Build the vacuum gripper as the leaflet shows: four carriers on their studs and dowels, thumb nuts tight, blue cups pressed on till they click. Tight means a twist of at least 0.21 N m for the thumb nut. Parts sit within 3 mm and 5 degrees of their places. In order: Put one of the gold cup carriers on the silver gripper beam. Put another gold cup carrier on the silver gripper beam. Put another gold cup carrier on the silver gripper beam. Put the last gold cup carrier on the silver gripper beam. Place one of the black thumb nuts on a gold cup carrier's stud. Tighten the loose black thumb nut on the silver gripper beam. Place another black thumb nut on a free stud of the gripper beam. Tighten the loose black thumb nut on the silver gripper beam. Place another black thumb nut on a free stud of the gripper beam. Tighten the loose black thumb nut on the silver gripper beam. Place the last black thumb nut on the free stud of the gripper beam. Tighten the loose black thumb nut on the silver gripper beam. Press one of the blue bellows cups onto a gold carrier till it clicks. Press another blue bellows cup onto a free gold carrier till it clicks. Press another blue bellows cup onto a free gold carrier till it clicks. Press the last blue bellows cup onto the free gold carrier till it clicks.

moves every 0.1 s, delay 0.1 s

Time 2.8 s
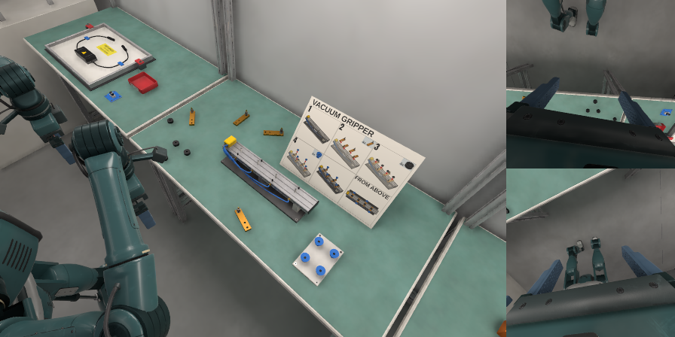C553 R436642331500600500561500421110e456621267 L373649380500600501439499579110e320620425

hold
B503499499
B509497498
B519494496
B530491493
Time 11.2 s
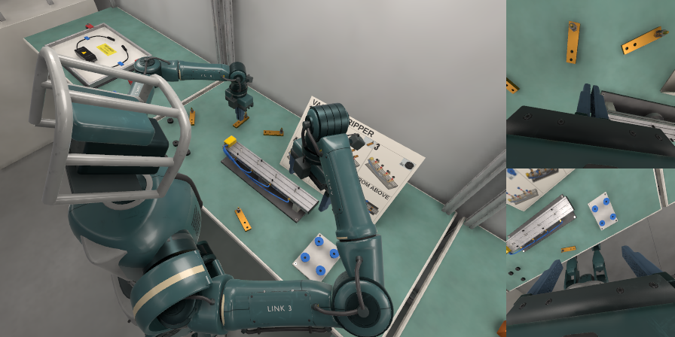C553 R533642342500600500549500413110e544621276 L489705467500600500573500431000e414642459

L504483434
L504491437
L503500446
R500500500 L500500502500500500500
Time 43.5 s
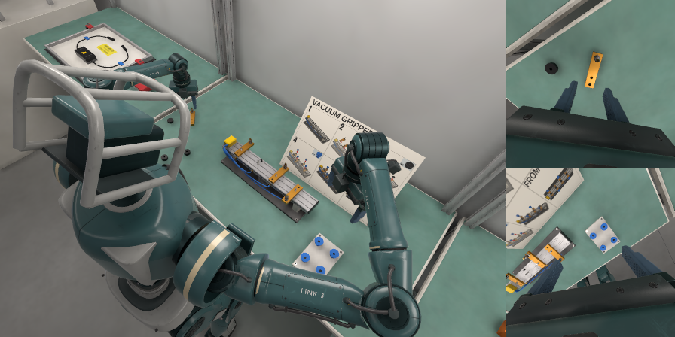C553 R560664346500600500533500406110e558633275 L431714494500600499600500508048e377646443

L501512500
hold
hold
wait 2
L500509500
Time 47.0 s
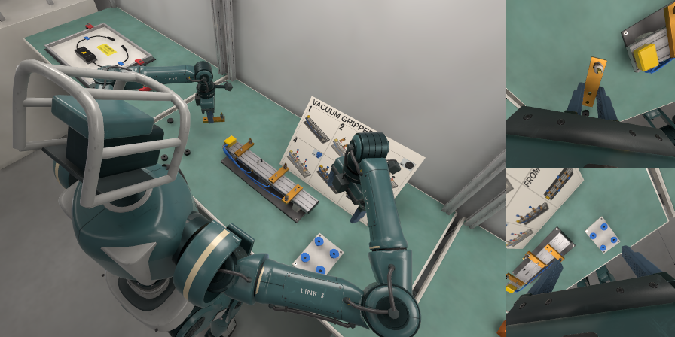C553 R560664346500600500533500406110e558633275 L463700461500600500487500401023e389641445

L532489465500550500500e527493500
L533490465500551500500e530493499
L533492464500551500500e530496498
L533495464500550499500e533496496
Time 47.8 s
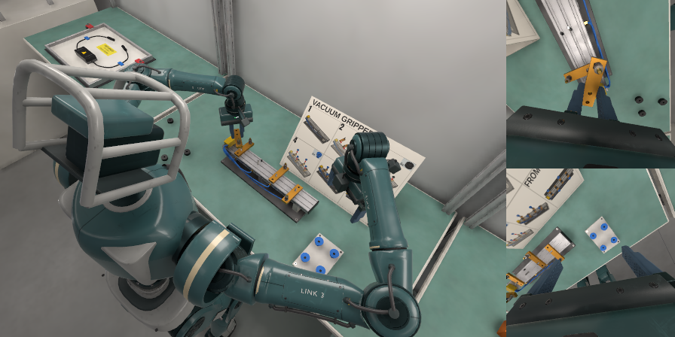C553 R560664346500600500533500406110e558633275 L489696433500600500400500491023e412638443

L534502463500550499500
L532507465500548499500
L529512468500544500500
L519519481500528500500
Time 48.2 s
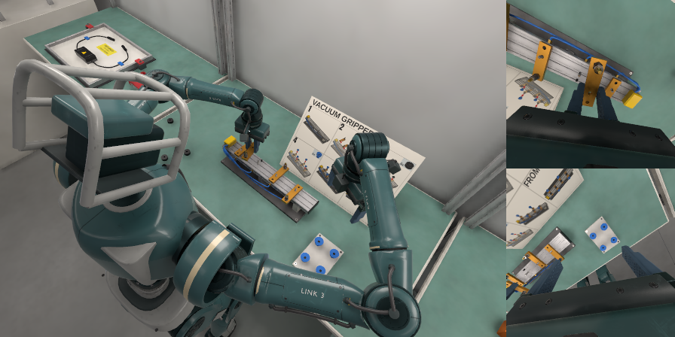C553 R560664346500600500533500406110e558633275 L503698418500600500419500558023e428640438

L507523493
L500517500
hold
hold
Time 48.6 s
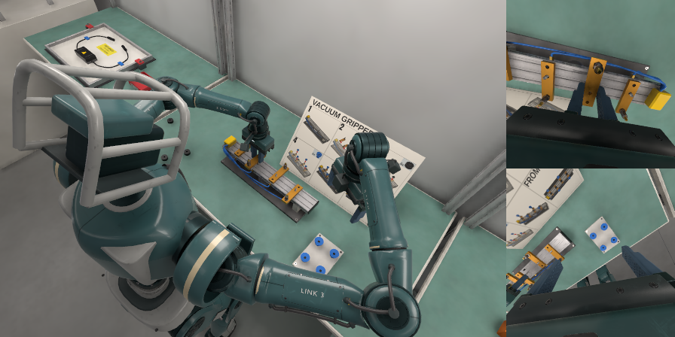C553 R560664347500600500533500406110e558633275 L506705415500600500429500571023e433644435

hold
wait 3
L500501500
L500503501
L500506501
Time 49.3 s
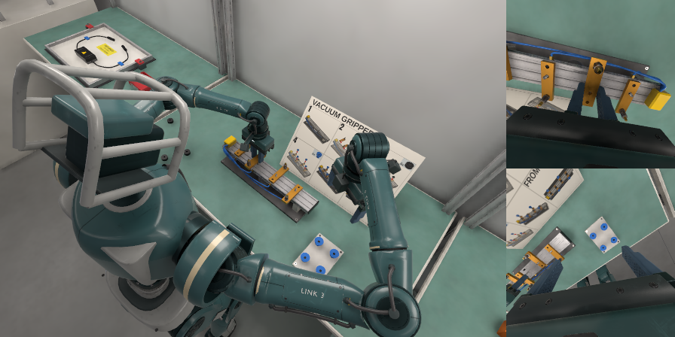C553 R560664346500600500533500406110e558633275 L506705415500600500429500571023e433644435

L500506501500499500500
L500506500
L500506500
L500506500
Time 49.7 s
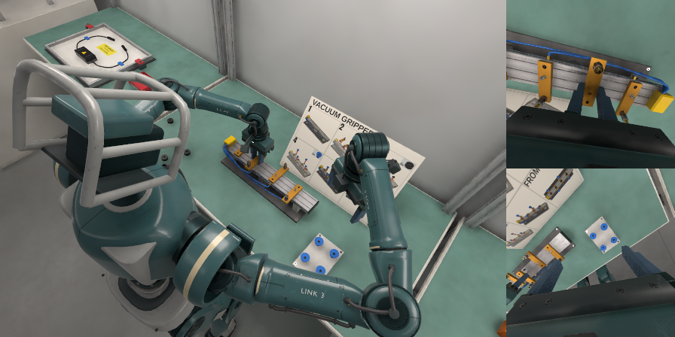C553 R560664346500600500533500406110e558633275 L506707415500600500428500570023e433645435

L500506500
L500506500
L500506500
L500506500
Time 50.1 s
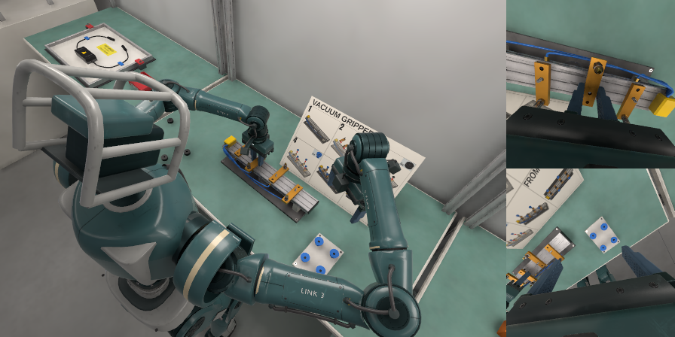C553 R560664346500600500533500406110e558633275 L506710415500600500428500570023e433647435

L500506500
L500506500
L500506501
L500504501
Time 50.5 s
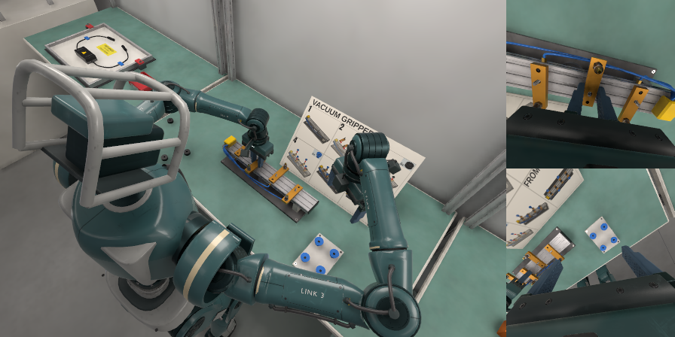C553 R560664346500600500533500406110e558633275 L506712415500600500429500570023e433648435

L500502501501500500500
hold
hold
L500500500500500500500
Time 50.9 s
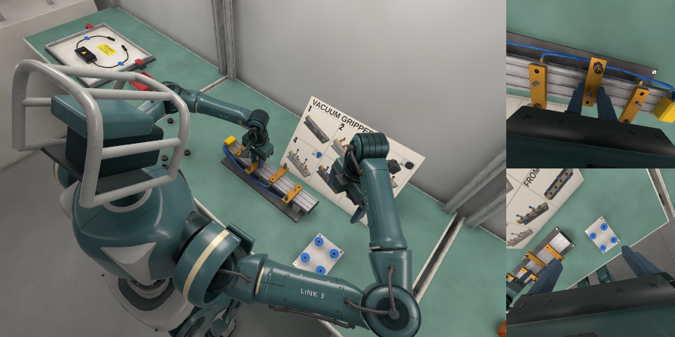C553 R560664346500600500533500406110e558633275 L506713415500600500429500570023e434648435

hold
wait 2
L500500500500500500514
L500500500500500500513
hold
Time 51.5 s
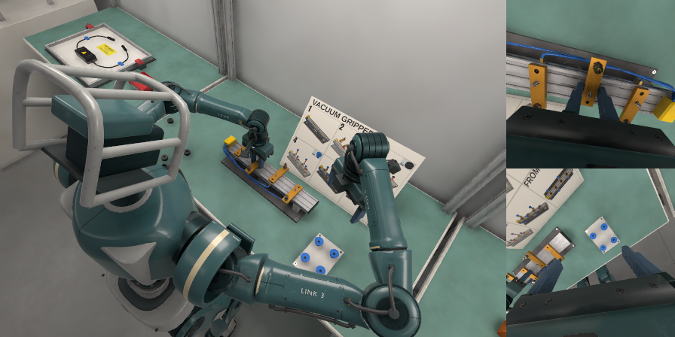C553 R560664346500600500533500406110e558633275 L506713415500600500429500570032e434648435

hold
hold
L499491501500499499500
L496479504500496499500
L484475513500485500500
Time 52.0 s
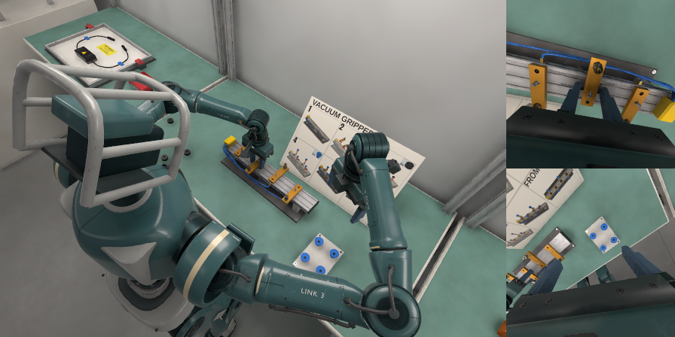C553 R560664346500600500533500406110e558633275 L506712415500600500428500570036e433648435

L469479524500472500510
L457487533500462500500
L452493538499457500500
L450499539499455501500
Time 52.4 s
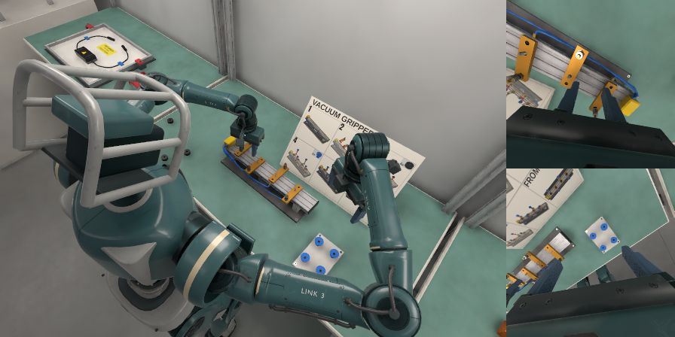C553 R560664346500600500533500406110e558633275 L494703424501600501409501541046e421643441

L450501539499454501500
L451503538500454500500
L450504539500454500500
L450505539499455500500
